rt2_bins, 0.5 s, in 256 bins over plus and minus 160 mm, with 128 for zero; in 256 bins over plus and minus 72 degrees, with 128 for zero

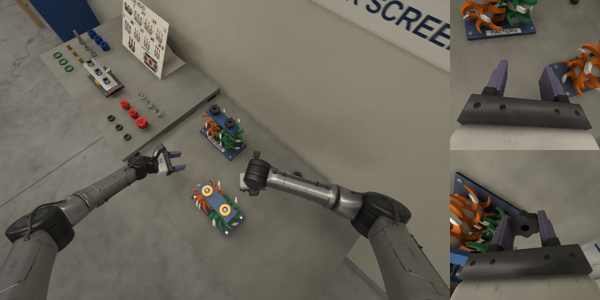R 394 -99 173, 0 0 -100, 2 -100 0, 42. L 520 198 124, 34 -82 -45, -92 -38 1, 55. Base. Head 0 66. Camera 219 0 918, 41 0 -91, 0 -100 0

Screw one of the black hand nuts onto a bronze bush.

0 119 201 178 128 128 131 162 128 128 128 128 128 128 105 128 128 128 128 128
